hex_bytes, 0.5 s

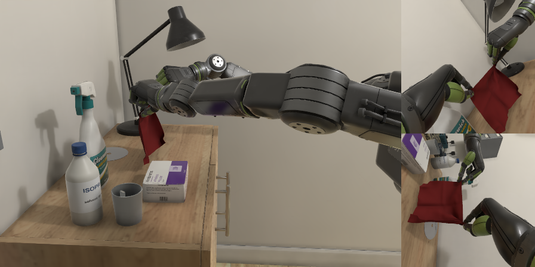R -141 226 1035, -80 59 5, -35 -40 -85, 0, tips 13 41 124, 16 52 126, 7 45 63, -10 43 56, -22 42 51. L -153 227 879, -45 72 52, 47 69 -55, 0, tips 14 -39 125, 17 -51 126, 6 -45 62, -10 -43 56, -22 -42 51. Camera 405, 0 32 95, 100 0 0

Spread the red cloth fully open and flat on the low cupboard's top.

81D7F080E7B06E7461FFE800800800800800800800800800800800800800800800805810812800800800FE7800800800800800800800800800800800800800800800
